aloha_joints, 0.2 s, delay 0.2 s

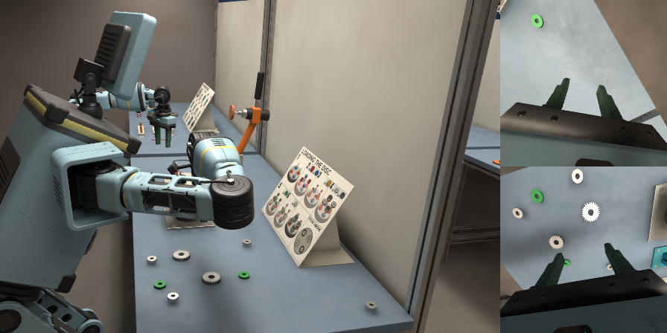R joints 121 56 -81 134 -81 97 -82, 366 -216 169, 0 0 -100, 33 95 0, 76. L joints 130 63 -93 90 -85 98 -135, 526 423 193, 0 0 -100, -30 95 0, 52. Torso joints 388. Base. Camera -208 -1250 719, 55 77 -32, 82 -56 6
[2.275, 1.098, -1.618, 1.568, -1.477, 1.713, -2.358, 0.47, 2.110, 0.969, -1.406, 2.338, -1.411, 1.696, -1.428, 0.69, 0.388, 0.000, 0.000, 0.000]

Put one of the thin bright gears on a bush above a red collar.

[2.275, 1.097, -1.619, 1.568, -1.478, 1.712, -2.358, 0.47, 1.991, 1.257, -1.421, 2.399, -1.527, 1.640, -1.668, 0.69, 0.388, 0.000, 0.000, 0.000]
